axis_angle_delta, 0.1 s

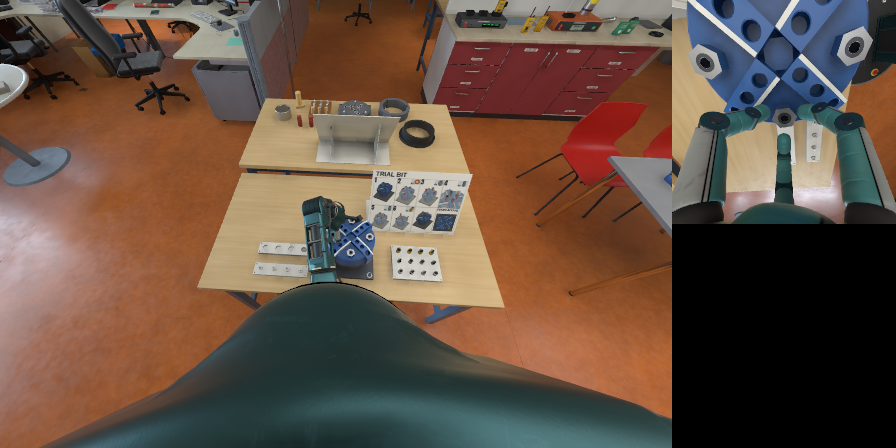R 526 -33 206, 0 0 -100, -72 70 0, 39, tips 0 -28 152, 24 14 153, -24 14 153. Camera 98 -7 961, 52 -5 -85, -9 -100 0

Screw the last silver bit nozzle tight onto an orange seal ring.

position: 0.0 0.0 0.0; rotation: 0.00 -0.03 1.00 9.7; gripper: 3.9; thumb: 0.0 0.1 0.0; index: 0.0 0.0 0.0; middle: 0.0 0.0 0.0
